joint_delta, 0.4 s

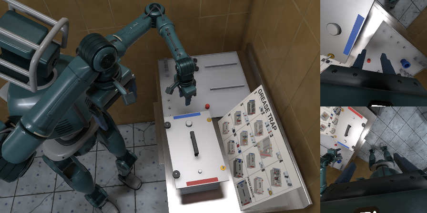R joints 133 3 -79 67 -52 115 -103, 351 29 562, 0 0 -100, 0 -100 0, 110. L joints 67 90 -75 124 86 -84 -83, 325 387 173, 0 0 -100, -89 46 0, 43. Torso joints 493. Base. Camera 706 -197 1144, -38 42 -83, 80 59 -7

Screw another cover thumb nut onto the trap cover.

L472571482470503553584500 B500500500
